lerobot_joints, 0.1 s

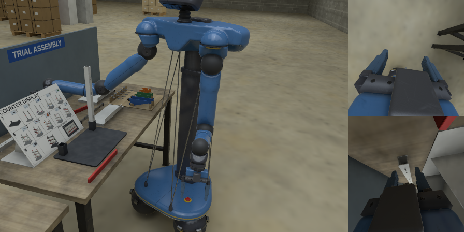R joints 52 43 55 38 -86 108, 579 -631 788, 60 23 -77, -36 93 0, 47. L joints 26 0 112 0 -91 6, 462 397 700, 31 14 -94, 51 -86 4, 94. Torso joints 526. Base. Camera 1311 866 1537, -74 -52 -42, -59 80 4
{"right_j1.pos": 51.9, "right_j2.pos": 42.9, "right_j3.pos": 55.5, "right_j4.pos": 38.0, "right_j5.pos": -85.9, "right_j6.pos": 108.4, "right_grip.pos": 50, "left_j1.pos": 25.6, "left_j2.pos": -0.1, "left_j3.pos": 111.6, "left_j4.pos": 0.4, "left_j5.pos": -91.2, "left_j6.pos": 5.6, "left_grip.pos": 100, "t1.pos": 526.3, "forward.pos": 0.0, "left.pos": 0.0, "turn_left.pos": 0.0}

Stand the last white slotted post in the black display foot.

{"right_j1.pos": 51.4, "right_j2.pos": 43.3, "right_j3.pos": 51.7, "right_j4.pos": 38.0, "right_j5.pos": -82.9, "right_j6.pos": 106.8, "right_grip.pos": 50, "left_j1.pos": 25.6, "left_j2.pos": -0.1, "left_j3.pos": 111.6, "left_j4.pos": 0.4, "left_j5.pos": -91.2, "left_j6.pos": 5.6, "left_grip.pos": 100, "t1.pos": 526.3, "forward.pos": 0.1, "left.pos": 0.0, "turn_left.pos": 0.0}
